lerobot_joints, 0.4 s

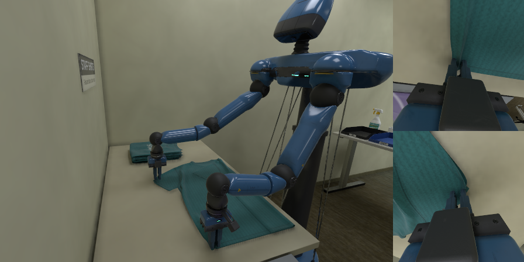R joints 0 49 37 0 -86 -90, 695 -215 14, 1 0 -100, 100 1 1, 13. L joints 9 26 79 0 -105 -99, 580 300 15, 0 0 -100, -100 0 0, 12. Torso joints 616. Base. Camera 843 812 571, -33 -91 -27, -94 33 3
{"right_j1.pos": 0.0, "right_j2.pos": 49.3, "right_j3.pos": 37.5, "right_j4.pos": 0.1, "right_j5.pos": -86.5, "right_j6.pos": -90.4, "right_grip.pos": 13, "left_j1.pos": 9.5, "left_j2.pos": 25.9, "left_j3.pos": 79.3, "left_j4.pos": -0.2, "left_j5.pos": -105.2, "left_j6.pos": -99.4, "left_grip.pos": 13, "t1.pos": 615.8, "forward.pos": 0.0, "left.pos": 0.0, "turn_left.pos": 0.0}

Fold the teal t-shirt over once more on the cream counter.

{"right_j1.pos": -0.1, "right_j2.pos": 48.3, "right_j3.pos": 38.6, "right_j4.pos": 0.0, "right_j5.pos": -87.2, "right_j6.pos": -90.3, "right_grip.pos": 8, "left_j1.pos": 9.9, "left_j2.pos": 25.2, "left_j3.pos": 80.0, "left_j4.pos": 0.2, "left_j5.pos": -105.3, "left_j6.pos": -99.7, "left_grip.pos": 8, "t1.pos": 615.2, "forward.pos": 0.1, "left.pos": 0.0, "turn_left.pos": 0.0}
